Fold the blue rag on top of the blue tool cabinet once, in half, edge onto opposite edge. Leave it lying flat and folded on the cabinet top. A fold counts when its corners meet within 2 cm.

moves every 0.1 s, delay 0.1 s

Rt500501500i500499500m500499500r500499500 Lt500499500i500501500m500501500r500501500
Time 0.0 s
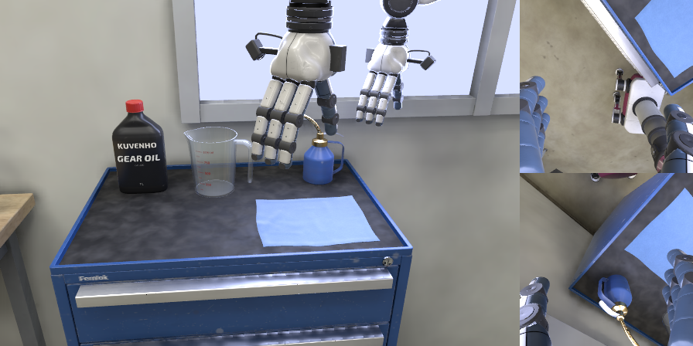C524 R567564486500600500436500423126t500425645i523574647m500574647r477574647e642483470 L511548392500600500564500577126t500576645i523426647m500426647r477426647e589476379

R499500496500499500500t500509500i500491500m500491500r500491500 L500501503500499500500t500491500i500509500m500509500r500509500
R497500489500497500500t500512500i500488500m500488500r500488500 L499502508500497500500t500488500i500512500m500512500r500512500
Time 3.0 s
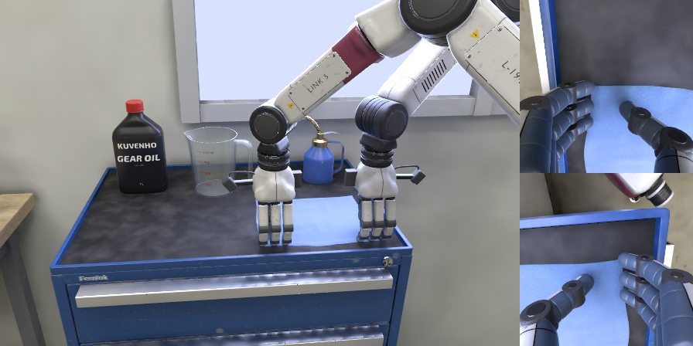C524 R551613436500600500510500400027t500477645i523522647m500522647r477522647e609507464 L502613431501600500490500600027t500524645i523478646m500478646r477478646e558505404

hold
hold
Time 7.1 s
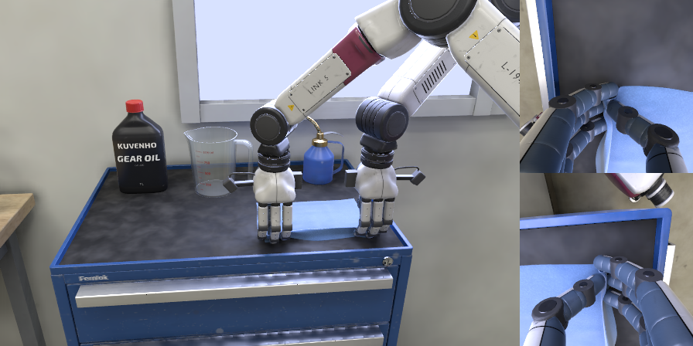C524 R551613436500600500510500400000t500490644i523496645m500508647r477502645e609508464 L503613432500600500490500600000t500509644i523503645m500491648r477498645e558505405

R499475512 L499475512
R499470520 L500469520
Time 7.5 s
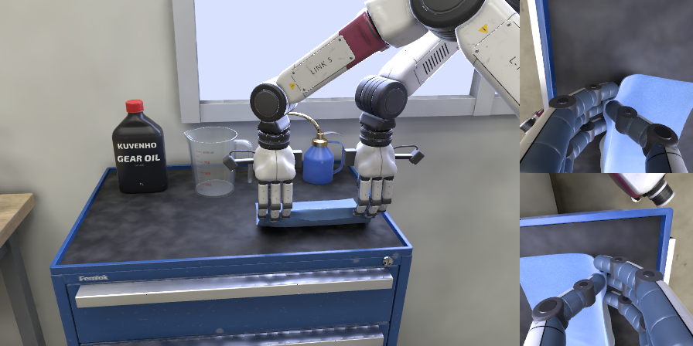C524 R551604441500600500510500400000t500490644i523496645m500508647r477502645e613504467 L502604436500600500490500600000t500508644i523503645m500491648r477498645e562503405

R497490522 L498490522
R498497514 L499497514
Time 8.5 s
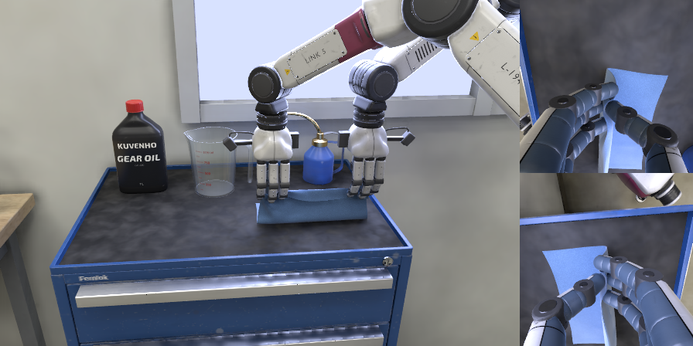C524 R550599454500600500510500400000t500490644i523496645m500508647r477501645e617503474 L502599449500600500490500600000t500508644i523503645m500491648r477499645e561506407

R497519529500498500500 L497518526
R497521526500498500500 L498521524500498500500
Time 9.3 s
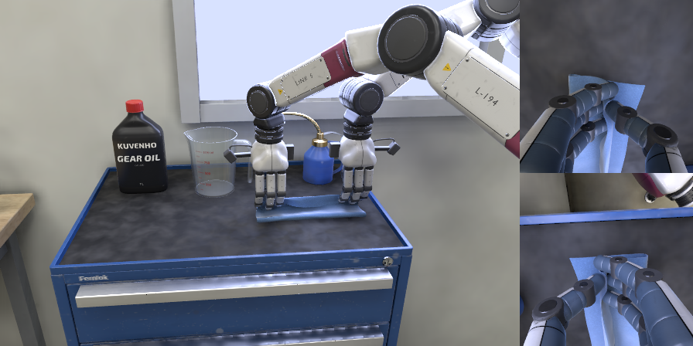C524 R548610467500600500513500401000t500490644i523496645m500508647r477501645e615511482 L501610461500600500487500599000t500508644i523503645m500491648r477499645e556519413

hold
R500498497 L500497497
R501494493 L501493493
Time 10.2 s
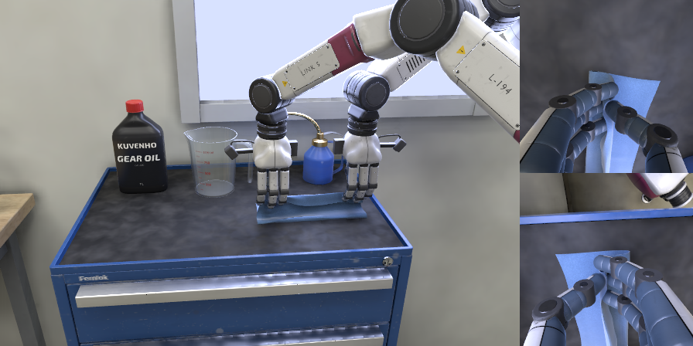C524 R549606461500600501513501401000t500490644i523496645m500508647r477501645e615508478 L502605453499600501487499599000t500508644i523503645m500491648r477499645e558511409

R498511513 L499511512
R499507508 L499507508
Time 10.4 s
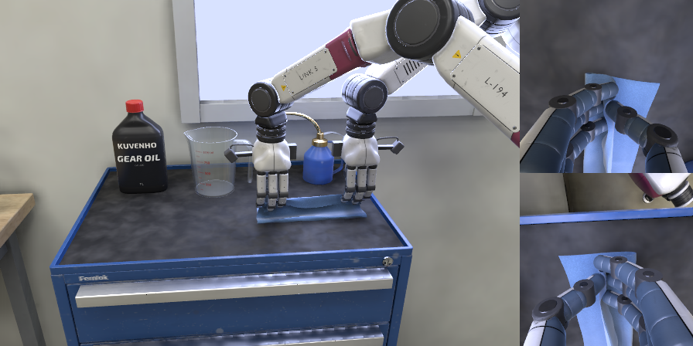C524 R548608464500600501513501401000t500490644i523496645m500508647r477501645e615509480 L501608455500600501487499599000t500508644i523503645m500491648r477499645e557514411

R500503504 L499502504500500500500
L500501501
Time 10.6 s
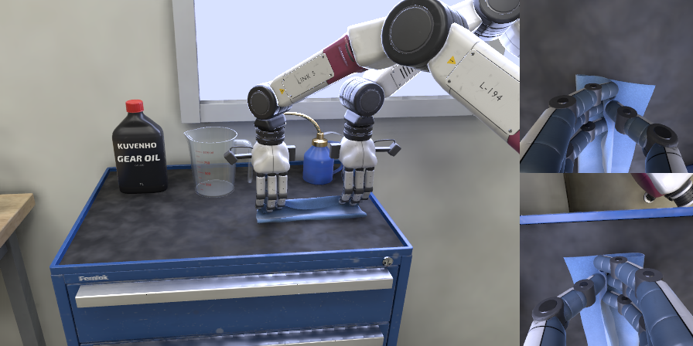C524 R548610466500600500513500401000t500490644i523496645m500508647r477501645e615511481 L501610457500600500487500599000t500508644i523503645m500491648r477499645e556516412

hold
hold
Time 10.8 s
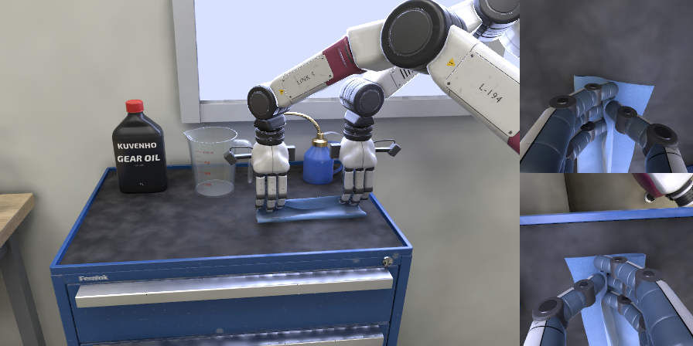C524 R548610466500600500513500401000t500490644i523496645m500508647r477501645e615511481 L501610458500600500487500599000t500508644i523503645m500491648r477499645e556516412

hold
Rt500504498i500502500m500494498r500501500 Lt500496498i500498500m500507497r500499500
Rt500499499i500510501m500500499r500507501 Lt500502500i500491501m500501498r500493501
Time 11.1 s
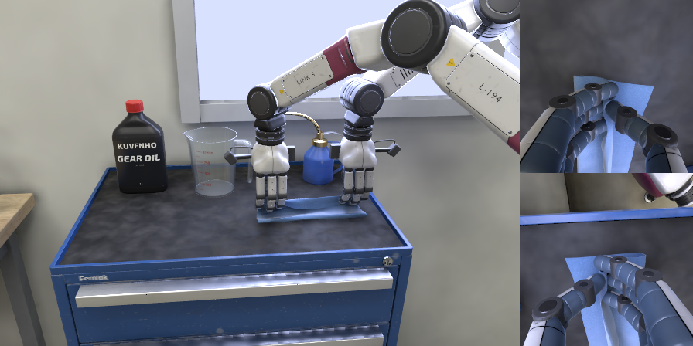C524 R548610466500600500513500401000t500490644i523496645m500508647r477501645e615511481 L501610458500600500487500599000t500508644i523503645m500491648r477499645e556516412

Rt500494501i500517502m500506500r500513502 Lt500508501i500485502m500495499r500487502
Rt500493501i500518501m500508499r500514501 Lt500510501i500485501m500494499r500487501
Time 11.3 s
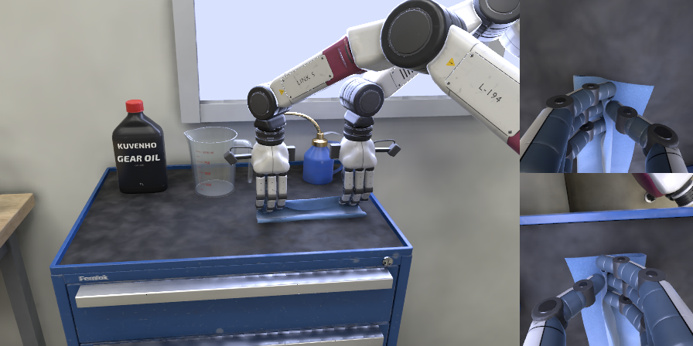C524 R548610466500600500513500401001t500489644i523501645m500508647r477504645e615511481 L501610458500600500487500599001t500509644i523499645m500490647r477496645e556516412

Rt500493501i500512501m500508500 Lt500509501i500488501m500493500
Rt500496501r500505500 Lt500505500m500496500r500495500
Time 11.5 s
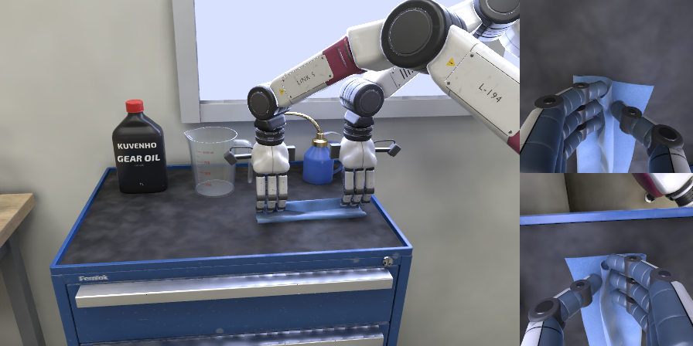C524 R548610466500600501513500401010t500485644i523512646m500513646r477513646e615511481 L501610458500600500487500599010t500515644i523489646m500486646r477487646e556516412

Rm500502500 Lt500502500
hold
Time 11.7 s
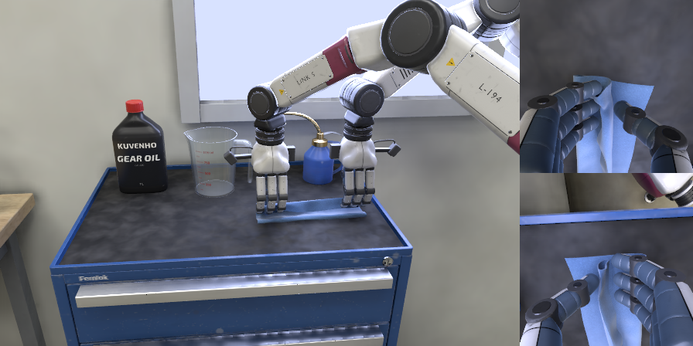C524 R548610466500600500513500401016t500483645i523515646m500516647r477516646e615511481 L501610458500600500487500599016t500518645i523485647m500484646r477484646e556516412

hold
R500499500
R500496500 L500497500
R500491499 L500492499
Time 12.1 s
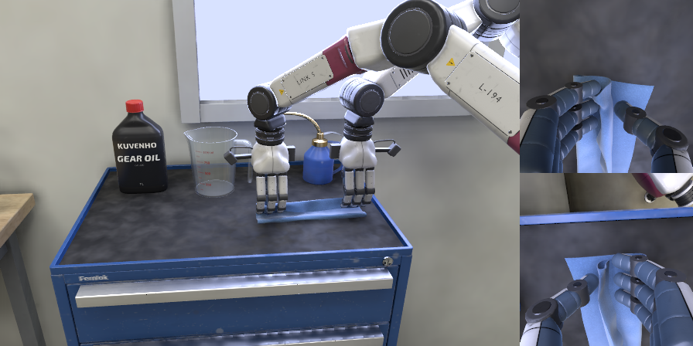C524 R548610466500600500513500401016t500482645i523515646m500516646r477516646e615511481 L501610458500600500487500599016t500518645i523484647m500484646r477484646e556516412

R499490495 L503490496
R497493489500499501500 L508493493
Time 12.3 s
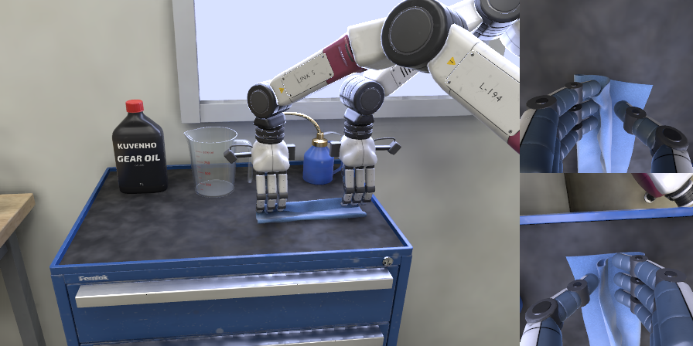C524 R548608466500600500513500401016t500482645i523515646m500516646r477516646e615510481 L501608458500600500487500599016t500518645i523484647m500484646r477484646e556515412

R496502489 L508502493
R497513493 L505513495
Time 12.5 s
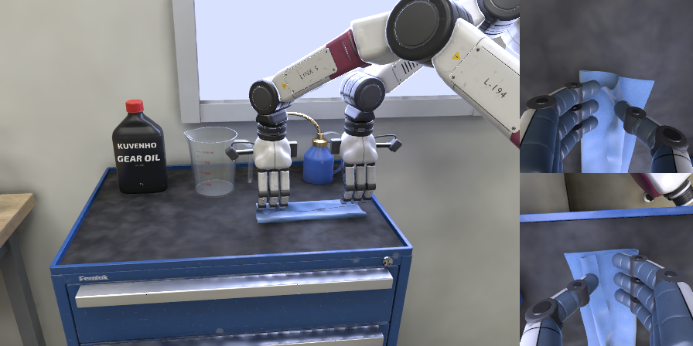C524 R548607465500600500513500401016t500482645i523515646m500516646r477516646e615509479 L502607457500600500487500599016t500518645i523484647m500484646r477484646e558513411

R498517497499500500500 L502517498
R499513499 L501513499
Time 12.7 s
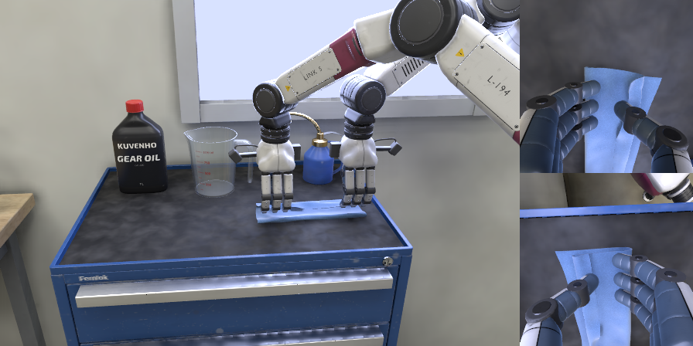C524 R547609462500600501514501401016t500482645i523515646m500516646r477516646e614510478 L504609455500600500487500599016t500518645i523484647m500484646r477484646e558513411

R500506500 L501507499
R501502500
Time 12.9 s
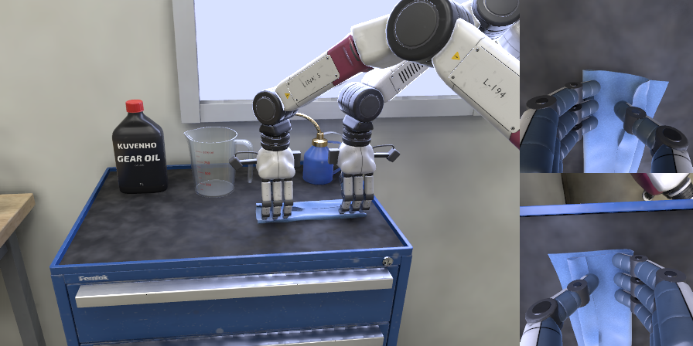C524 R547612462500600500514500401016t500482645i523515646m500516646r477516646e613512479 L504612455500600500487500599016t500518645i523484647m500484646r477484646e558514411

hold
hold
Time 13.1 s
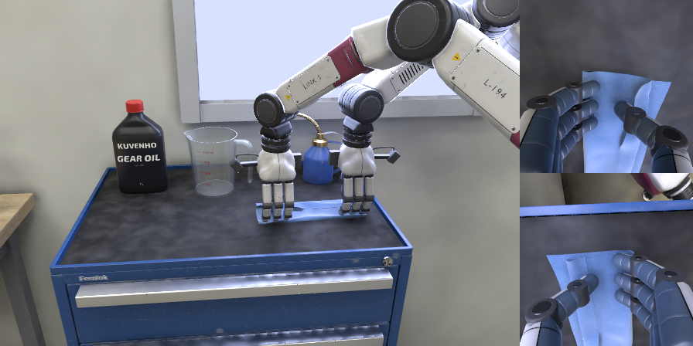C524 R547613462499600500514500401016t500482645i523515646m500516646r477516646e612512479 L504613455500600500487500599016t500518645i523484647m500484646r477484646e558514412

Rt500499500i500501500m500501500r500501500 Lt500501500i500498500m500499500r500499500
Rt500490500i500511500m500509500r500509500 Lt500510500i500490500m500491500r500490500
